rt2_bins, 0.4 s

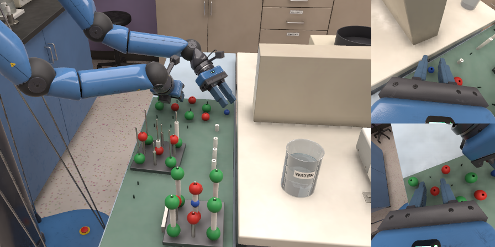R 506 220 67, 9 70 -71, 99 -13 0, 37. L 687 221 64, 65 -50 -57, -61 -79 0, 29. Base. Camera 752 -860 714, -16 81 -57, 98 18 -2

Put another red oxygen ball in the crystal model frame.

0 128 128 127 128 128 128 155 128 128 128 128 128 128 177 128 128 128
